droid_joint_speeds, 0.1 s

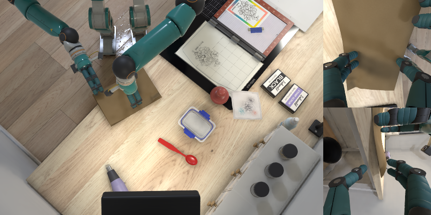R joints 39 33 -29 110 -16 -29 48, 599 -79 752, 90 42 -16, 14 6 99, 45, tips 0 -31 146, 12 31 147, -12 31 146. L joints 110 32 -73 61 -95 87 -97, 615 31 767, 0 0 -100, -87 -49 0, 85, tips 0 52 145, 12 -50 146, -12 -50 146. Torso joints 355. Camera 1041 71 1995, -28 6 -96, 8 100 4

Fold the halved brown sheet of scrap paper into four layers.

[0.03, -0.02, 0.00, -0.05, 0.00, 0.02, 0.00, 0.65, 0.000, 0.000, 0.000, 0.000, 0.000, 0.000, 0.000, 0.000, 0.000, 0.00, 0.00, 0.00, 0.01, 0.00, 0.00, 0.01, 0.33, 0.000, 0.000, 0.000, 0.000, 0.000, 0.000, 0.000, 0.000, 0.000, 0.000]
